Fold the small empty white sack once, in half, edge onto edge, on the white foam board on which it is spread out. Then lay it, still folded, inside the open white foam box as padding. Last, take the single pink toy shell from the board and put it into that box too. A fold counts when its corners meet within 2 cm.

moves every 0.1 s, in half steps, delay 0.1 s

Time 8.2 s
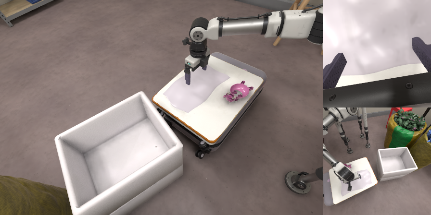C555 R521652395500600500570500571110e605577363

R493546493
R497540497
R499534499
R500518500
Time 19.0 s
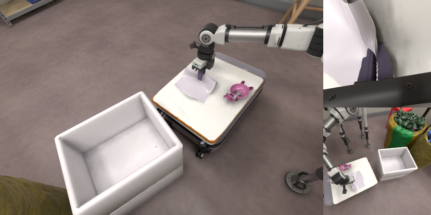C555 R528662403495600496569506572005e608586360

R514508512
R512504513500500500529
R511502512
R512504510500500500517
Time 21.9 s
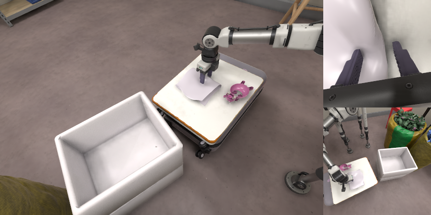C555 R535664403499600500570500572050e612585358

R500490500
R500494500500494500500
R501498499500488500500
R501502499500486500500
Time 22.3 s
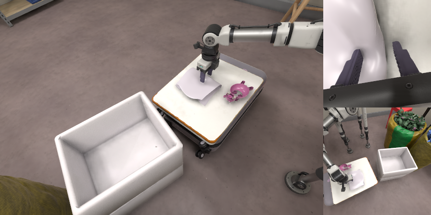C555 R535662403499600500568500574050e612584359

R501504499500486500500
R500508497500490500500
R499510499
R499510499
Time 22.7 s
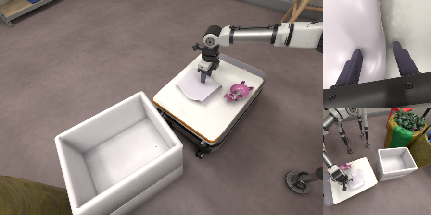C555 R535663402499600500561500579050e612584358

R499508499
R499506499
hold
hold
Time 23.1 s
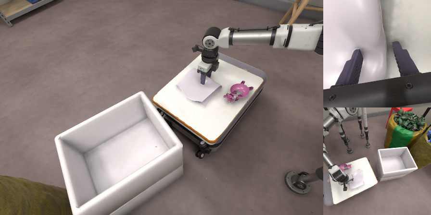C555 R535664402499600500561500579050e612585358

hold
R500504500
R500506500
R500506500
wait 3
R503504494
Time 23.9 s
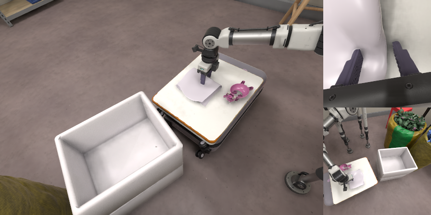C555 R535665402499600500561501579050e612585358

R509504489
R510506488
R510506488
R507506490
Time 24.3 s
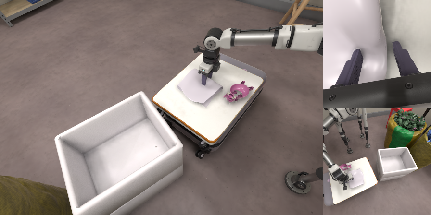C555 R536665401499600500561501579050e614586357

hold
hold
R501506499499500499480
hold
hold
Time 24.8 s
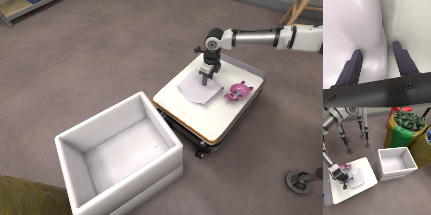C555 R537665400499600500561501579050e614586357

hold
hold
hold
R503506500501500499490
R503506500501500499490
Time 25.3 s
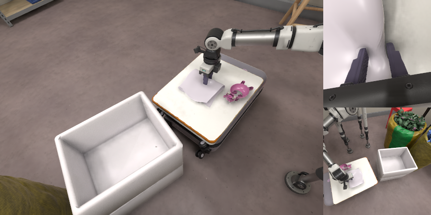C555 R536665400499600499561501579031e614586357

R501506499500500500490
R501506499500500500490
R500506497500500500492
R501506499499500499492
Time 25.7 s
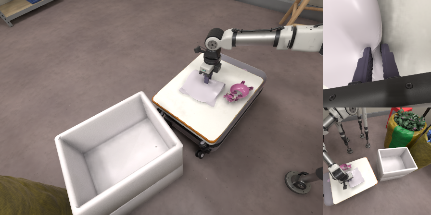C555 R537665400499600500561501579016e615586357

R501508499499500499492
R500508497500500500493
R500506497500500500493
R501506499499500499493
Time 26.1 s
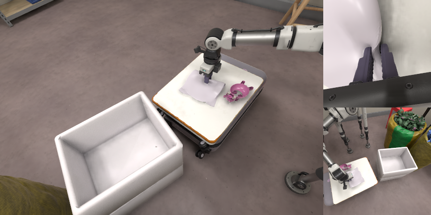C555 R537664400499600500561501579014e615586357

hold
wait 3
R500502500500500500510
R501502499500500500532
R501500499
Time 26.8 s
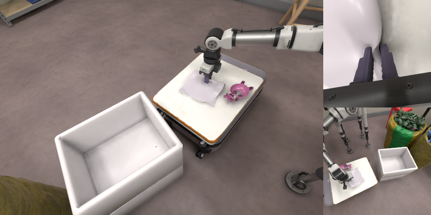C555 R537664400499600500561501579013e615586357

hold
R500498500
R500494500
R500486500
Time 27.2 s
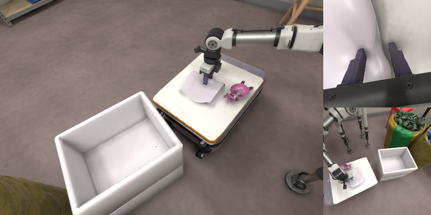C555 R537664400499600500561501579038e615586357

R500478500
R500474500
R501474501
R504468504
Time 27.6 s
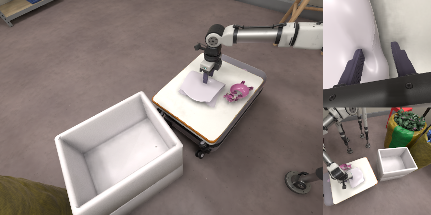C555 R537661400499600500561501579045e615584357

R507458507
R507456507
R507464507e507472505
R504480504e501482504
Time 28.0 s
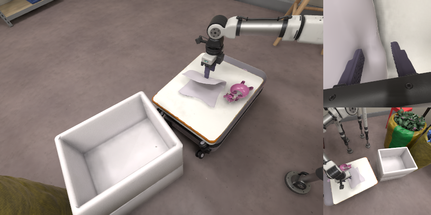C555 R538653401499600500561501579045e617580357

R501492501
R500500500
hold
hold
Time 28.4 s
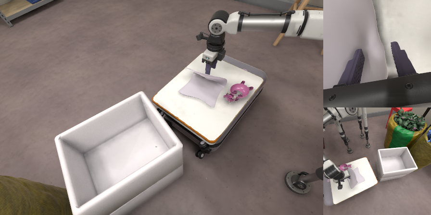C555 R539649401499600499561501579045e618578358

hold
hold
R499498501501500499510
R491488514
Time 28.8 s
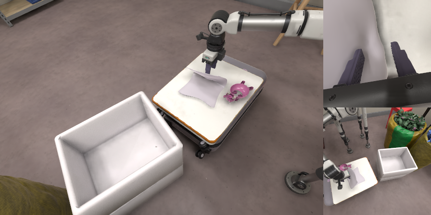C555 R539649402499600500561501579045e618578358

R485476528500500500524
R480468535500498500500
R476470533501498499526
R464486517
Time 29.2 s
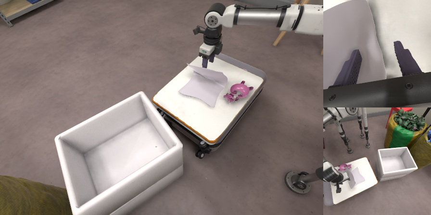C555 R535644407500600500561500580062e614576360

R456506497
R458524481
R466534475499500501500e477516505
R473540473497500503500e484518501
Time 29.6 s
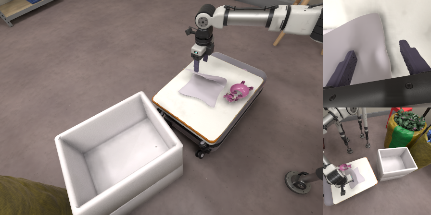C555 R528645407500600500561500580071e607576363

R480542475497500503500
R484540480497500503500
R488536484
R493522490
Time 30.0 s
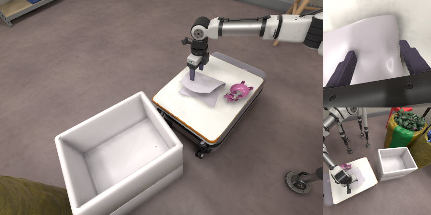C555 R523653402498600498561502579071e604581363

hold
hold
hold
hold
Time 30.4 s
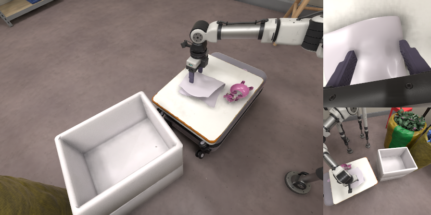C555 R522656400498600498561503579071e603583362

hold
R500504494499500501497
R499506487499500501495
R498508486
R498506486
R498508486
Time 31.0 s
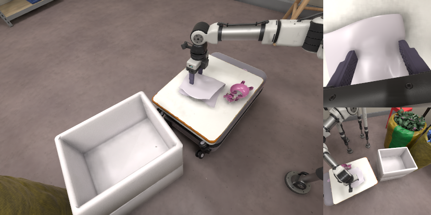C555 R522657399498600497561503579069e604584362

R501510486
R502510487
R502508487
R500506492
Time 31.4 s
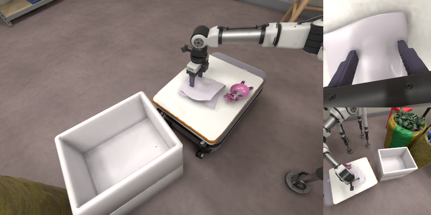C555 R522659396498600497561503579066e605585361

hold
hold
hold
R497506497
R496510496
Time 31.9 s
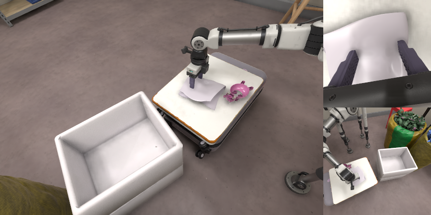C555 R522660395498600497561503579066e605585361

R495514494
R495514491497500500500e496502501
R493518490
R495516491
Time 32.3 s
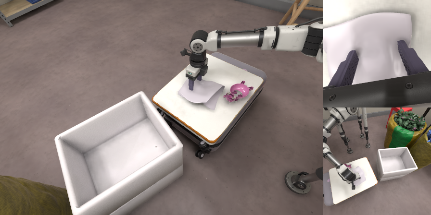C555 R521662393498600497561504579066e604586361

hold
hold
R501512499
hold
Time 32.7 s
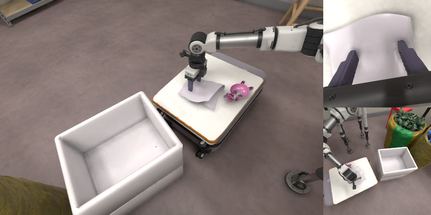C555 R520663392498600497561503579066e603586361

hold
R501512499
R501514499
hold
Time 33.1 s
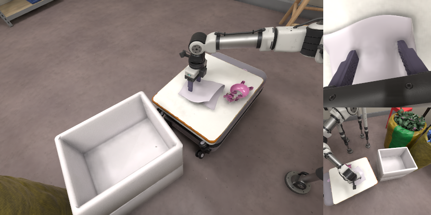C555 R520663392498600497561503579066e603587361

R501514499
R503516497
hold
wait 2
R503490500
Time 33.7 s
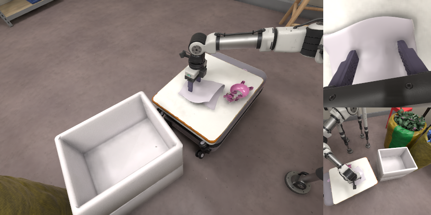C555 R520663392498600498561503580066e603587361

R507476502
R514456512499500501500
R520438522501498499500
R530430530503498497500e520456506
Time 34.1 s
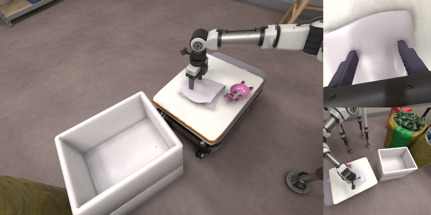C555 R521659393498600497561503579066e605585361

R540438531e528458501
R554452521
R568466506
R569480486
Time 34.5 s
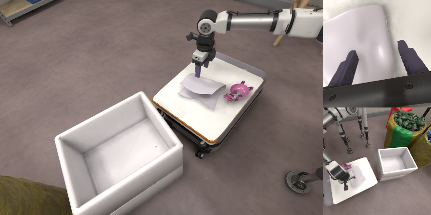C555 R530645399499600499560501580066e612577361

R565492467
R550508451e558498468
R532520440
R506532445
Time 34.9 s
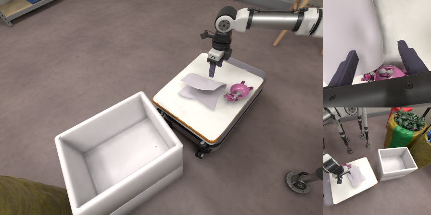C555 R543643393499600499560502580066e625576354

R486540456499502501500
R479544465497500503500
R481544474496500501500
R485542481496500501500
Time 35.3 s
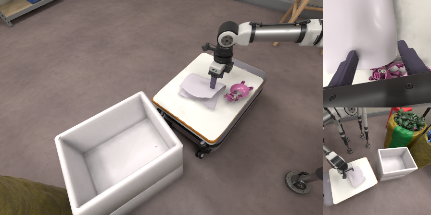C555 R542651383498600498560503580066e627581351

R488536484
R493522490
hold
hold
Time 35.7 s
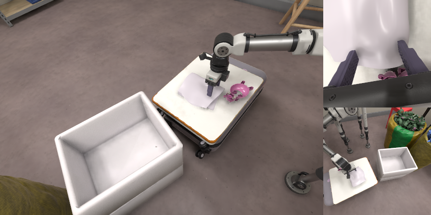C555 R540658380498600496560505580066e625586351

hold
R504504502500498500500
R506510503500494500500
R507512505500490500500
R507512505500488500500
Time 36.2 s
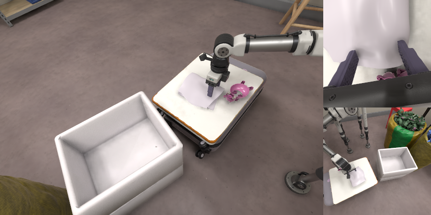C555 R540660380498600496559504581066e625586351

R510512505500488500500
R511512506500490500500
R510510507500490500500
R508510506500488500500
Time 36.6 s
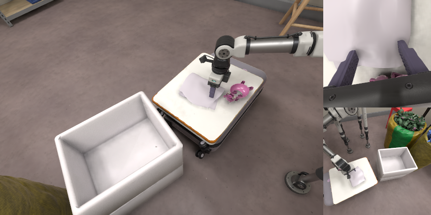C555 R542662381498600496552504586066e626586350

R507508505500488500500
R507508505500490500500
hold
hold
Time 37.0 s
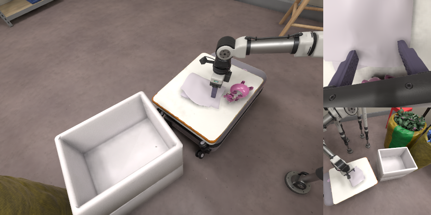C555 R544664382498600496544504589066e626586350

hold
R500502500
R500506500
R500510500
R501512499
R501514499
hold
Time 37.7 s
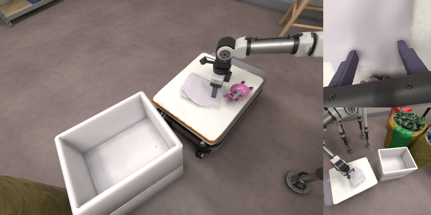C555 R544664382499600497544504590066e626586350

R500514497
hold
hold
R500490500499500501500
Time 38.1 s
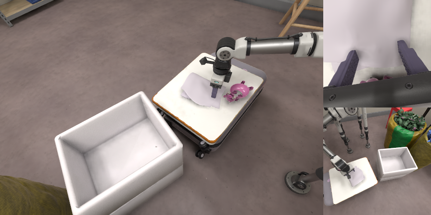C555 R544664382499600497544503590066e626586350

R501478501
R505460509500502500500
R508448514501504499500
R510442529501504499500
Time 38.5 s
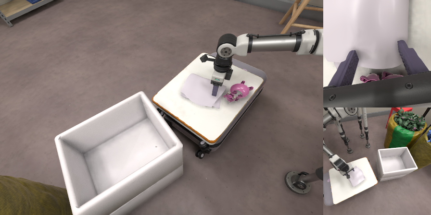C555 R544660383499600497544503590066e627584350

R510444540500506500491
R492460551500510500500e481474520
R472478555500512500484
R461494549500512500500
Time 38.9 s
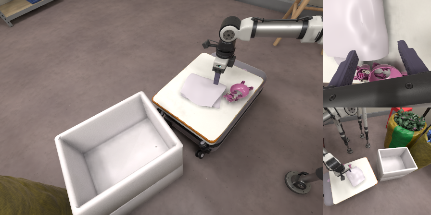C555 R545649391499600498549502587066e627578353

R464502538500510500500
R478504523
hold
hold
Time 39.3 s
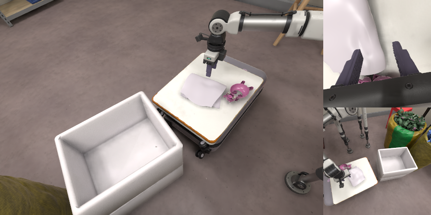C555 R539648399499600498555502584050e618578358

hold
R513506485500500500503
R528514471500500500509
R541522459e546508471
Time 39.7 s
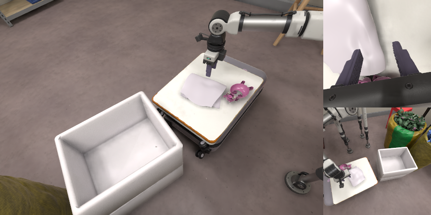C555 R539648398499600498555502584050e619579357

R544526454499500501512e551508467
R541528459
R531530469499500501500
R518532481
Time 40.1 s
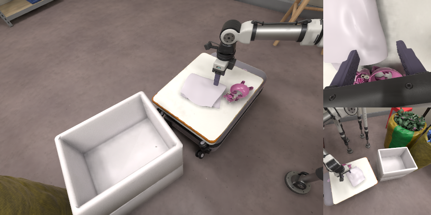C555 R547653390499600498555503584062e629581350

R507532490
R500528497
R499526499
R500524500
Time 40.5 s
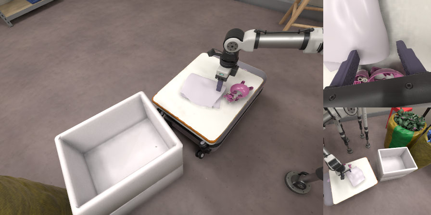C555 R550660387498600497555503584062e631584348

R500520500
R500512500
hold
hold
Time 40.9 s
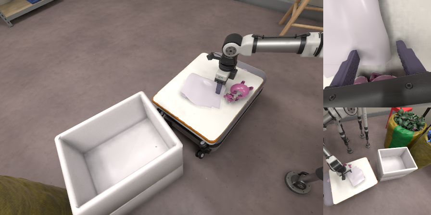C555 R550664387498600497555503584062e630587347

R500500500500500500460
R500500500500500500460
R500500500500500500460
R500500500500500500460
R500500500500500500490
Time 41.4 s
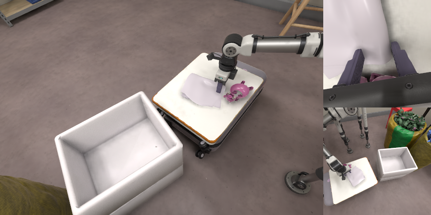C555 R550664387498600497555503584046e630587347

R500500500500500500490
R500502497500500500490
hold
hold
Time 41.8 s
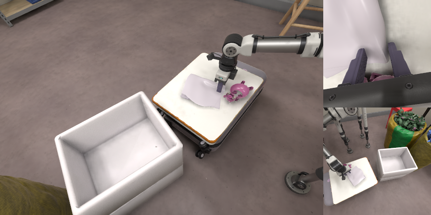C555 R550664387498600497555503584036e630587347

hold
hold
hold
hold
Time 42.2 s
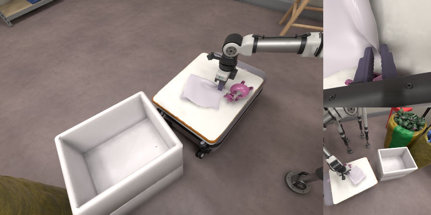C555 R550664387498600497555503584013e630587347

hold
R500502500500500500493
R500502500500500500493
R500502500500500500493
hold
R500502500500500500495
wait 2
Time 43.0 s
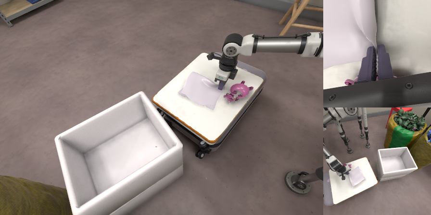C555 R550664387498600497555503584005e630587347

hold
R500502500500500500490
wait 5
R499502499500500500513
R499500499500500497522
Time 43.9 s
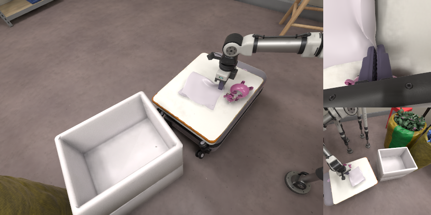C555 R550664387498600497555503584003e630587347

R499498499
R500494500500500500527
R501490501
R500488500
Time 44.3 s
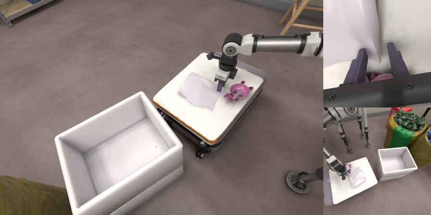C555 R550663387499600497555503584034e630586347

R500484500
R500480500e501484504
R499478501
R499478501
